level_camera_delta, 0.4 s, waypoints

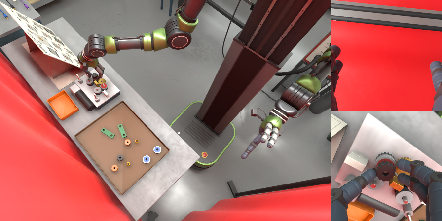R -310 914 633, 1 100 0, 99 -1 -14, 30, tips 0 -24 145, 12 23 147, -12 23 147. L 336 641 177, -66 -7 -74, -5 100 -5, 126, tips 0 75 145, 12 -74 147, -12 -74 147. Base. Camera 1857, 6 90 43, 100 -7 0

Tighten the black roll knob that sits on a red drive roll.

R498500500500490502498t500502500i500498500m500498500 L500500500500500500500i500500500m500500500 B500500500
